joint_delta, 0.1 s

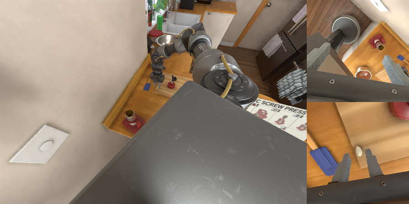R joints 81 58 -119 80 -53 1 7, 471 -528 956, 0 0 -100, -96 -28 0, 32. L joints 160 17 -102 116 -61 63 -113, 309 88 1511, 0 0 -100, 74 -67 0, 110. Torso joints 945. Base. Head -49 57. Camera 96 -53 1627, 36 -41 -84, -75 -66 0

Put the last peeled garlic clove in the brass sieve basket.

R473489499481524499485500 L500500500500500500500500 B500500500 E501500
